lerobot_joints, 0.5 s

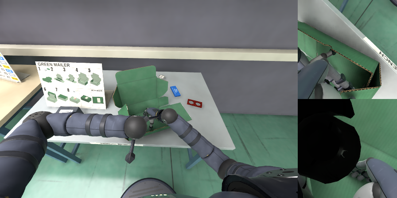R joints 12 22 -33 112 17 -68 36, 484 -69 19, 0 27 -96, 99 16 4, 87, tips 15 -4 124, 21 97 126, 4 98 125, -12 98 122, -27 96 106. L joints 67 17 -93 123 35 -101 -7, 412 32 117, 58 57 -58, -11 76 63, 3, tips 15 -32 122, 22 -49 125, 4 -51 124, -12 -51 122, -27 -51 109. Torso joints 693. Base. Head -10 48. Camera 124 -14 623, 66 -12 -74, -17 -98 0
{"right_j1.pos": 12.0, "right_j2.pos": 21.8, "right_j3.pos": -32.9, "right_j4.pos": 112.3, "right_j5.pos": 17.3, "right_j6.pos": -67.9, "right_j7.pos": 36.0, "right_grip.pos": 91, "right_thumb_x.pos": 15.3, "right_thumb_y.pos": -4.4, "right_thumb_z.pos": 124.3, "right_index_x.pos": 21.1, "right_index_y.pos": 97.2, "right_index_z.pos": 125.6, "right_middle_x.pos": 4.1, "right_middle_y.pos": 98.0, "right_middle_z.pos": 125.3, "right_ring_x.pos": -12.3, "right_ring_y.pos": 98.1, "right_ring_z.pos": 121.7, "right_little_x.pos": -27.4, "right_little_y.pos": 96.4, "right_little_z.pos": 106.4, "left_j1.pos": 67.5, "left_j2.pos": 16.7, "left_j3.pos": -92.6, "left_j4.pos": 122.6, "left_j5.pos": 35.4, "left_j6.pos": -101.2, "left_j7.pos": -6.6, "left_grip.pos": 3, "left_thumb_x.pos": 15.1, "left_thumb_y.pos": -32.0, "left_thumb_z.pos": 122.2, "left_index_x.pos": 21.8, "left_index_y.pos": -48.8, "left_index_z.pos": 125.2, "left_middle_x.pos": 4.2, "left_middle_y.pos": -50.9, "left_middle_z.pos": 123.9, "left_ring_x.pos": -12.4, "left_ring_y.pos": -51.3, "left_ring_z.pos": 122.3, "left_little_x.pos": -27.4, "left_little_y.pos": -50.7, "left_little_z.pos": 109.4, "t1.pos": 693.1, "forward.pos": 0.0, "left.pos": 0.0, "turn_left.pos": 0.0, "pan.pos": -10.0, "tilt.pos": 48.1}

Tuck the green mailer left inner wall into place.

{"right_j1.pos": 11.2, "right_j2.pos": 21.6, "right_j3.pos": -33.3, "right_j4.pos": 110.2, "right_j5.pos": 17.4, "right_j6.pos": -66.2, "right_j7.pos": 35.8, "right_grip.pos": 75, "right_thumb_x.pos": 16.2, "right_thumb_y.pos": 6.6, "right_thumb_z.pos": 125.7, "right_index_x.pos": 21.2, "right_index_y.pos": 97.8, "right_index_z.pos": 125.4, "right_middle_x.pos": 3.1, "right_middle_y.pos": 93.0, "right_middle_z.pos": 125.3, "right_ring_x.pos": -13.1, "right_ring_y.pos": 97.2, "right_ring_z.pos": 121.7, "right_little_x.pos": -27.7, "right_little_y.pos": 97.8, "right_little_z.pos": 105.7, "left_j1.pos": 64.5, "left_j2.pos": 31.6, "left_j3.pos": -81.0, "left_j4.pos": 129.6, "left_j5.pos": 42.8, "left_j6.pos": -87.8, "left_j7.pos": -5.0, "left_grip.pos": 74, "left_thumb_x.pos": 15.2, "left_thumb_y.pos": 7.2, "left_thumb_z.pos": 122.1, "left_index_x.pos": 20.7, "left_index_y.pos": -81.0, "left_index_z.pos": 125.2, "left_middle_x.pos": 4.1, "left_middle_y.pos": -80.3, "left_middle_z.pos": 124.7, "left_ring_x.pos": -12.2, "left_ring_y.pos": -83.3, "left_ring_z.pos": 122.3, "left_little_x.pos": -28.4, "left_little_y.pos": -84.2, "left_little_z.pos": 110.3, "t1.pos": 692.2, "forward.pos": 0.0, "left.pos": 0.0, "turn_left.pos": 0.0, "pan.pos": -9.9, "tilt.pos": 48.0}
